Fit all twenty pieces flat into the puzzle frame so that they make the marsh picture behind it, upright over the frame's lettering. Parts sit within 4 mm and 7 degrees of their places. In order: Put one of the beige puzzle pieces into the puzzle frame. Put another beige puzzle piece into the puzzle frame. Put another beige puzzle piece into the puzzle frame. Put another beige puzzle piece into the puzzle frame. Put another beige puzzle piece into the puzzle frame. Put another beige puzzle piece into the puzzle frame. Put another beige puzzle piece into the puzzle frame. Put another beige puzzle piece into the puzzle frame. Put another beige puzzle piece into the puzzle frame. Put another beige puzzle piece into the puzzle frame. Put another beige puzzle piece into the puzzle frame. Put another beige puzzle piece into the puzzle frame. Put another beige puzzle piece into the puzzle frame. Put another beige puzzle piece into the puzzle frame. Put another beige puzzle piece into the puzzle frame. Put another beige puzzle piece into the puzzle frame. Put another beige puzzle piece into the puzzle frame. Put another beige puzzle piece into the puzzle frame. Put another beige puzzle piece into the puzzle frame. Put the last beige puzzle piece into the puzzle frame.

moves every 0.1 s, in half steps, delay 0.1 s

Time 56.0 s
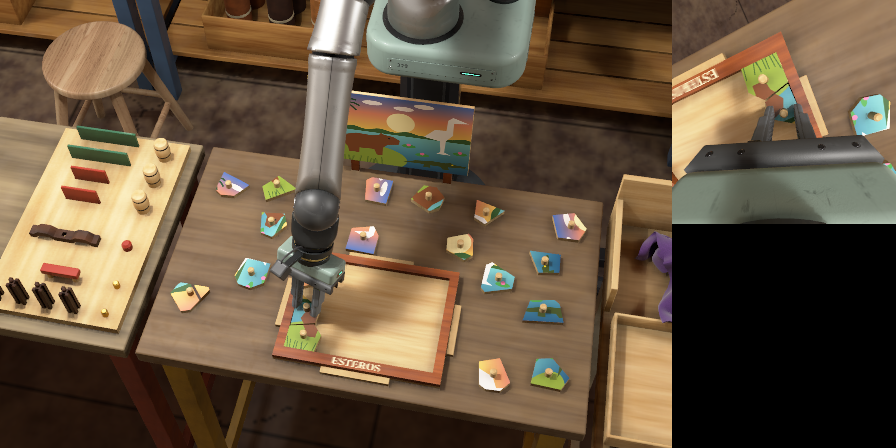C555 R468869466487596476414501551028e491752546

R498484499
R499474502500502500500
R492468503501504498500
R483468504502508496500
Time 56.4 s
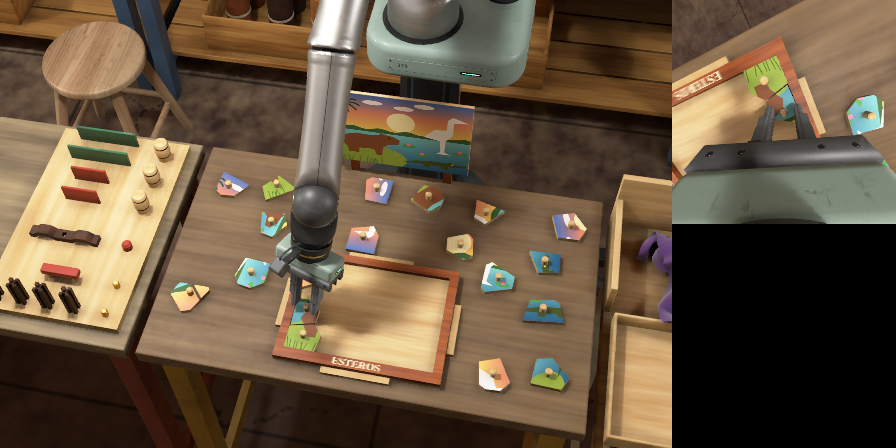C555 R468865466486596476414501551028e492750548

R465476507502516494500
R452490512504524491500
R442500515505528489500
R437504517505530489500
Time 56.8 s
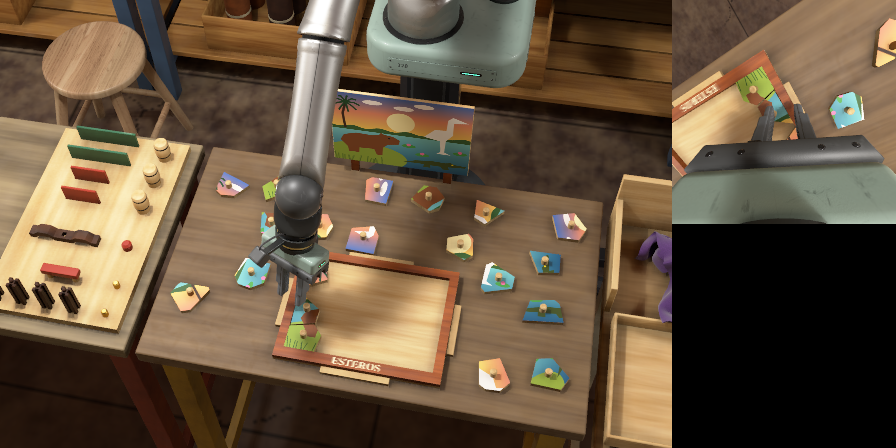C555 R461860467488597479421503561028e488749550

R437502517505532489500
R437502517506532490500
R435500516506532490500
R434500513506532490500
